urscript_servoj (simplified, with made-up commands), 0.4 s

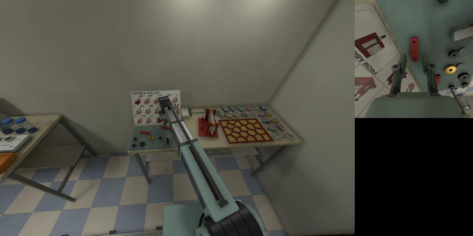R joints -17 90 131 129 0 -90 -56, 736 213 61, 0 -1 -100, -96 29 0, 36. Torso joints 605. Base. Camera 37 165 791, 72 -5 -69, -6 -100 0
servoj([-0.3026, 1.5728, 0.131, 0.129, -0.0048, -1.5788, -0.9744])
rq_move(159)
set_torso([0.605])
set_base([0.000, 0.000, 0.0000])

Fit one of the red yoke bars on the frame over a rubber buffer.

servoj([-0.3057, 1.5617, 0.131, 0.129, -0.0023, -1.5653, -0.9719])
